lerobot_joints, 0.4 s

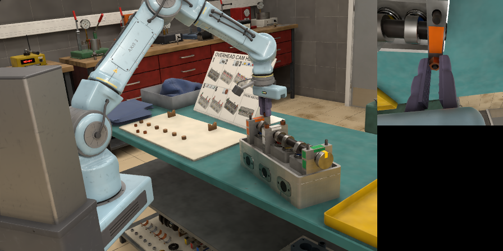R joints 21 42 -32 90 9 64 -47, 484 -365 165, 1 0 -100, 52 85 0, 12. Torso joints 502. Base. Camera -688 -627 535, 87 39 -32, 38 -92 -9
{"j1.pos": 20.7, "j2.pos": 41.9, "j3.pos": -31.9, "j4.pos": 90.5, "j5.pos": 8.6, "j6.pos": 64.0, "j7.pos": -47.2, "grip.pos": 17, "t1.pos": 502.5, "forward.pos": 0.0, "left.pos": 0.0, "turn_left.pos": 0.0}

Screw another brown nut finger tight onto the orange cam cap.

{"j1.pos": 16.1, "j2.pos": 44.4, "j3.pos": -40.3, "j4.pos": 89.6, "j5.pos": 14.2, "j6.pos": 67.6, "j7.pos": -27.5, "grip.pos": 0, "t1.pos": 502.1, "forward.pos": 0.1, "left.pos": 0.2, "turn_left.pos": 0.0}
